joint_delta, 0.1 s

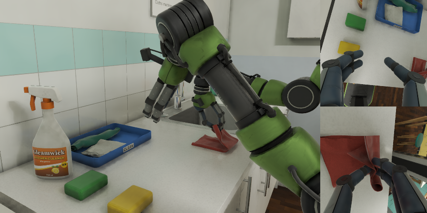R joints 6 34 73 1 -101 170, 596 -284 74, -55 -4 -83, -83 -7 56, 0, tips 0 -8 146, 12 5 148, -12 4 147. L joints 1 18 121 47 -97 114, 603 132 231, 46 -12 -88, 14 -97 21, 44, tips 0 31 145, 12 -30 147, -12 -30 147. Torso joints 694. Base. Camera 282 627 381, 52 -82 -24, -84 -54 1

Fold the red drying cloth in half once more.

R496548395495533502500t500513494i500488495m500489495 L500500500500500500501t500500500i500500500m500500500 B500500500
